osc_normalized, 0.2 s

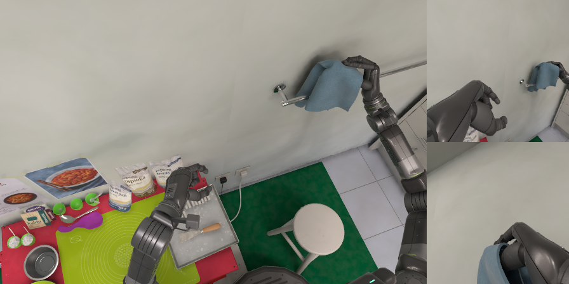R 677 -322 623, 62 76 19, 44 -54 72, 1, tips 18 36 125, 22 53 126, 8 52 126, -12 48 122, -27 49 109. L 479 192 589, 12 -71 -69, -95 12 -28, 17, tips 15 -24 124, 15 -70 125, 6 -43 74, -10 -40 66, -22 -39 59. Camera 212 286 1410, 40 -16 -90, -33 -94 2

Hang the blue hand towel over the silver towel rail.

[-0.010, 0.003, -0.158, -0.131, -0.043, -0.038, 1.00, 0.000, 0.000, 0.000, 0.000, 0.000, 0.000, 0.000, 0.000, 0.000, 0.000, 0.000, 0.000, 0.000, 0.000, 0.000, 0.000, 0.000, 0.000, 0.000, 0.000, 0.000, 0.64, 0.000, 0.000, 0.000, 0.000, 0.000, 0.000, 0.000, 0.000, 0.000, 0.000, 0.000, 0.000, 0.000, 0.000, 0.000]
